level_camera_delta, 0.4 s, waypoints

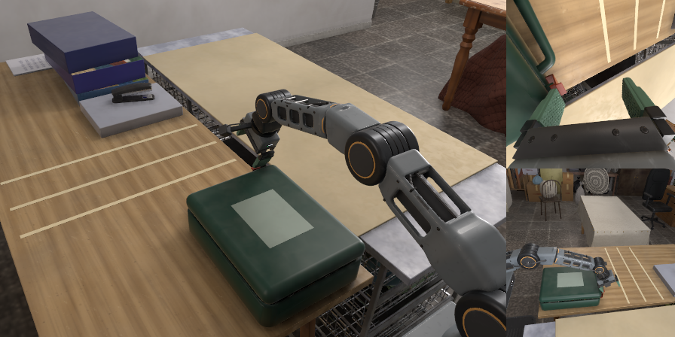R 18 663 1004, -26 88 40, -44 -48 76, 94. Camera 805, 2 59 81, 100 -3 0

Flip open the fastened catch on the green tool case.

R489513512500499500500
